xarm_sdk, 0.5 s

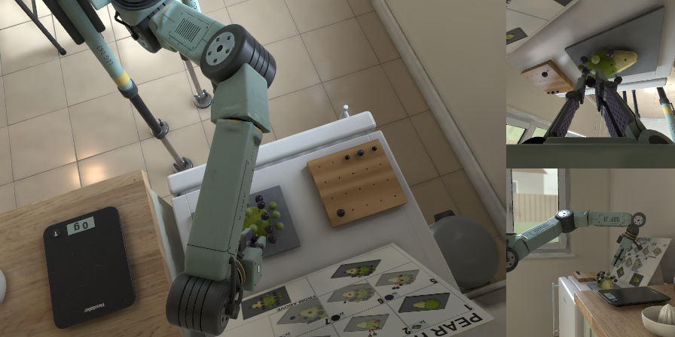R 760 -112 991, -21 43 -88, -70 -70 -17, 16. Base. Camera 861 -132 1699, -30 14 -94, 59 81 -6
arm.set_servo_cartesian([760.4, -112.3, 990.6, -169.2, 26.4, -40.1])
arm.set_gripper_position(112)
base.move(0.0, 0.0, 0.0)

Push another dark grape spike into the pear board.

arm.set_servo_cartesian([741.5, -142.5, 960.6, -175.4, 32.0, -54.5])
arm.set_gripper_position(79)
base.move(-0.1, 0.0, 0.0)
